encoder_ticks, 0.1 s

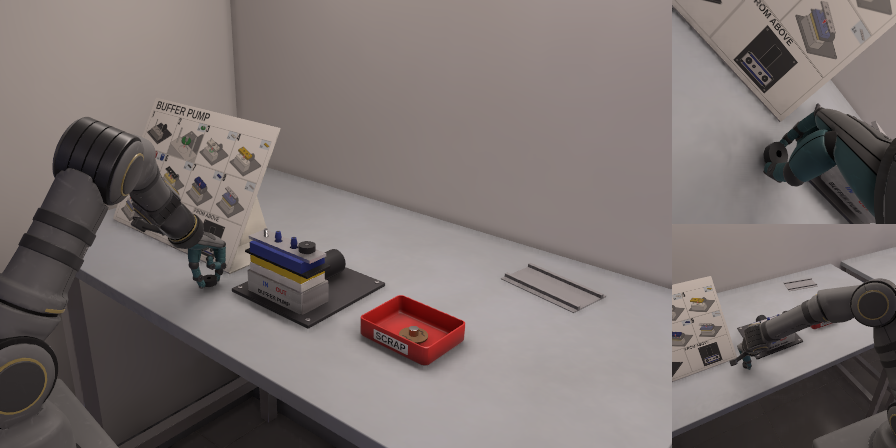R joints -6 34 39 100 -72 37 81, 496 281 868, 0 0 -100, 99 14 0, 13, tips 13 20 104, 13 55 105, 6 37 55. Torso joints 489. Base. Camera -79 -747 1459, 60 70 -38, 76 -65 0
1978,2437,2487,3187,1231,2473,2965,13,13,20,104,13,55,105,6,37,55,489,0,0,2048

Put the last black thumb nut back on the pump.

2087,2385,2584,3176,1360,2451,2723,0,15,40,98,16,38,99,5,37,54,489,0,0,2048
